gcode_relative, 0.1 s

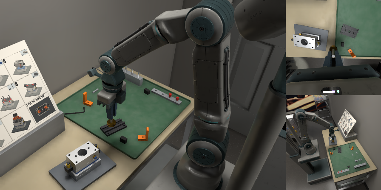R 411 29 186, 0 0 -100, 12 -99 0, 11. Base. Camera -101 662 922, 41 -67 -62, -81 -58 8

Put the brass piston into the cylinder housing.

G91 G1 X2.3 Y27.2 Z0.4 A-0.3 B0.0 C-3.3 S0.4
